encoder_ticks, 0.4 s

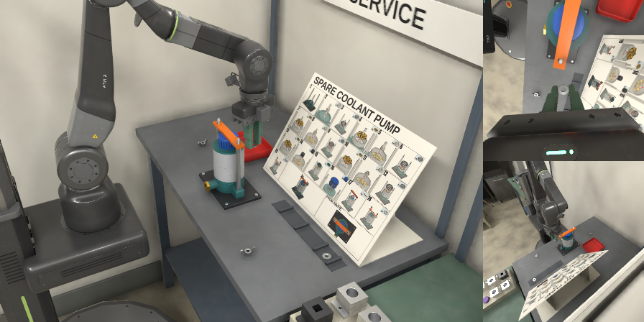R joints 6 23 92 0 64 66, 479 -112 219, 1 -1 -100, 95 31 0, 21. Torso joints 466. Base. Camera -43 -1059 873, 38 74 -55, 89 -46 0
2117,2309,3098,2043,2779,2802,21,466,0,0,2048

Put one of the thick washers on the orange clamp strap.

2039,2265,3132,2044,2796,2858,0,466,0,0,2048
